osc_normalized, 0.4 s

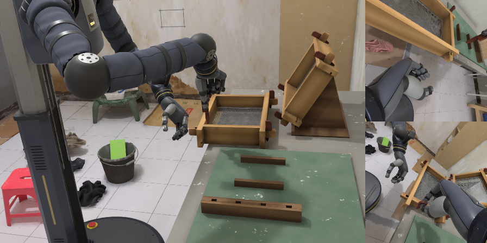R 460 -174 965, -3 3 -100, 22 98 2, 0, tips 15 37 124, 16 56 125, 7 45 64, -10 42 58, -22 42 52. L 341 -55 829, -24 -90 -37, -86 3 50, 24, tips 15 -27 124, 21 -67 125, 4 -66 125, -13 -67 122, -28 -69 109. Camera 472 -1287 1413, -7 91 -41, 100 4 -8

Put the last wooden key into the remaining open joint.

[-0.210, 0.270, -0.076, 0.005, 0.003, 0.030, 0.99, 0.000, 0.000, 0.000, 0.000, 0.000, 0.000, 0.000, 0.000, 0.000, 0.000, 0.000, 0.000, 0.000, 0.000, 0.000, 0.000, 0.000, 0.000, 0.000, 0.000, 0.000, 0.49, 0.000, 0.000, 0.000, 0.000, 0.000, 0.000, 0.000, 0.000, 0.000, 0.000, 0.000, 0.000, 0.000, 0.000, 0.000]
